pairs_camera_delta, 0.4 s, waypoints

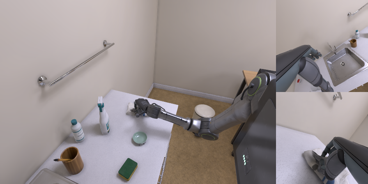R -13 136 1154, -27 51 82, -32 -85 42, 0, tips 21 45 128, 23 61 130, 8 53 76, -11 49 68, -26 49 61. L -151 224 53, 1 81 59, 93 21 -30, 114, tips 18 13 147, 25 -124 148, 5 -124 149, -15 -125 145, -33 -123 122. Camera 822, -1 -81 -59

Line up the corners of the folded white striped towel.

R: position x=+1 y=+1 z=-2 thumb thumb_x=+2 thumb_y=+10 thumb_z=-5 index index_x=+2 index_y=-10 index_z=-6 middle middle_x=+0 middle_y=+1 middle_z=-1 ring ring_x=-1 ring_y=+1 ring_z=-1 little little_x=+0 little_y=+0 little_z=+0 | L: position x=+0 y=+0 z=+0 rotation rx=+0.0 ry=+0.0 rz=+0.1
